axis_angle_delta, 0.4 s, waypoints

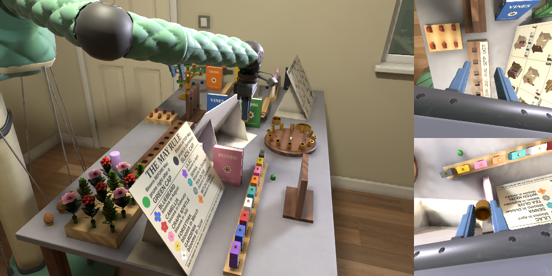R 748 -572 297, 0 0 -100, -65 -76 0, 27. L 677 -59 303, 26 16 -95, 53 -85 0, 44. Base. Camera 208 -1458 750, 36 81 -47, 92 -40 0

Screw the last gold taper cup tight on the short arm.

right position: 0.0 0.0 0.0; rotation: -0.94 -0.32 -0.14 0.1; gripper: 1.7
left position: -6.9 -13.7 0.1; rotation: 0.08 -0.19 -0.98 20.0
base: 0.0 0.0 0.0
